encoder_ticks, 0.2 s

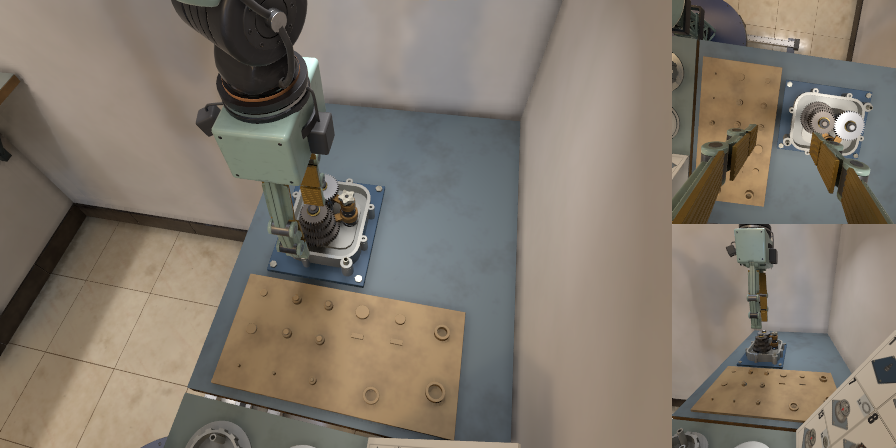R joints 34 27 124 0 29 -123, 530 -335 196, 0 0 -100, 100 0 0, 81. Torso joints 155. Camera 213 -510 733, 50 20 -84, 23 -97 -10
2431,2352,3460,2046,2379,644,81,155

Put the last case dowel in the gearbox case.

2437,2326,3468,2046,2398,638,81,155
